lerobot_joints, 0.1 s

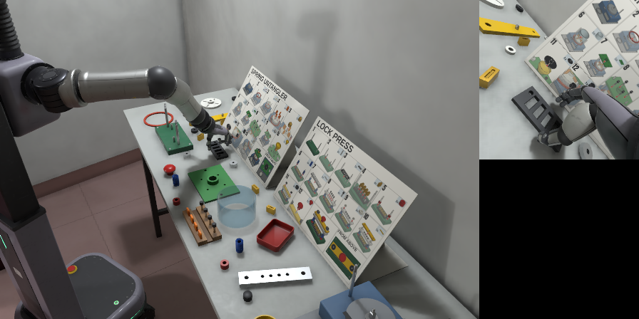R joints 101 54 34 88 41 28 -77, 547 -325 32, 4 10 -99, 91 -42 0, 60, tips 13 3 104, 20 75 105, 5 75 105, -8 34 55. Torso joints 809. Base. Camera -482 -1196 887, 66 49 -57, 59 -81 -2
{"j1.pos": 101.5, "j2.pos": 54.3, "j3.pos": 33.9, "j4.pos": 88.3, "j5.pos": 40.9, "j6.pos": 27.8, "j7.pos": -76.8, "grip.pos": 74, "thumb_x.pos": 12.6, "thumb_y.pos": 2.9, "thumb_z.pos": 104.3, "index_x.pos": 19.8, "index_y.pos": 75.4, "index_z.pos": 105.3, "middle_x.pos": 5.4, "middle_y.pos": 75.2, "middle_z.pos": 105.0, "ring_x.pos": -8.3, "ring_y.pos": 33.8, "ring_z.pos": 55.4, "t1.pos": 809.1, "forward.pos": 0.0, "left.pos": 0.0, "turn_left.pos": 0.0}

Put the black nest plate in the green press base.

{"j1.pos": 97.6, "j2.pos": 53.2, "j3.pos": 35.4, "j4.pos": 85.9, "j5.pos": 38.0, "j6.pos": 26.9, "j7.pos": -73.8, "grip.pos": 74, "thumb_x.pos": 12.7, "thumb_y.pos": 2.8, "thumb_z.pos": 104.3, "index_x.pos": 19.8, "index_y.pos": 75.4, "index_z.pos": 105.2, "middle_x.pos": 5.4, "middle_y.pos": 75.4, "middle_z.pos": 105.0, "ring_x.pos": -8.3, "ring_y.pos": 33.8, "ring_z.pos": 56.1, "t1.pos": 809.1, "forward.pos": 0.0, "left.pos": 0.0, "turn_left.pos": 0.0}
